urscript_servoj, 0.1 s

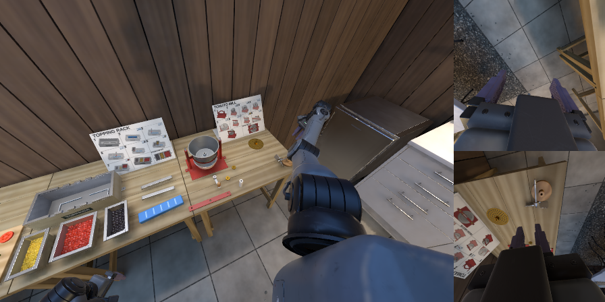R joints -8 55 119 43 -4 -106 37, -42 -874 1030, 29 7 -95, -63 76 -14, 24. L joints 29 -10 -19 70 7 -101 14, 568 58 937, 0 0 -100, 0 -100 0, 94. Torso joints 538. Base. Head -74 48. Camera 182 -76 1670, 19 -64 -74, -96 -28 0
servoj([-0.1376, 0.9666, 2.0844, 0.7498, -0.0662, -1.8444, 0.6471]) # right
rq_move(189) # right
servoj([0.5148, -0.1668, -0.3273, 1.2289, 0.1157, -1.7684, 0.2518]) # left
rq_move(0) # left
set_torso([0.538])
set_base([0.000, 0.000, 0.0000])
set_head([-1.2892, 0.8374])

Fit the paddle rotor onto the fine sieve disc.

servoj([-0.2482, 1.0228, 2.1897, 0.6242, -0.0238, -1.8121, 0.6393]) # right
servoj([0.5156, -0.1661, -0.3283, 1.2281, 0.1158, -1.7682, 0.2525]) # left
set_base([0.000, 0.000, -0.0003])
set_head([-1.2866, 0.8381])
